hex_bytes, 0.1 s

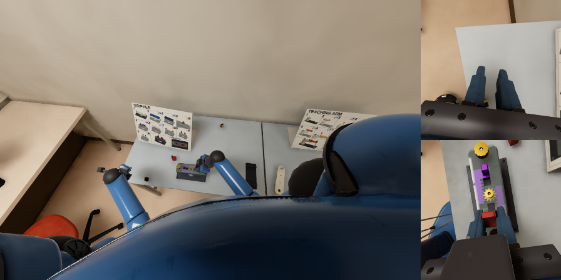R -79 828 278, -50 86 7, 13 0 99, 21. L -500 821 249, -31 88 36, 44 -20 87, 21. Base. Head -16 60. Camera 948, 0 87 50, 100 0 0

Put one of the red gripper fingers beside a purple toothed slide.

7F37FD818800800800FFF800800800800800800C73800800800800800
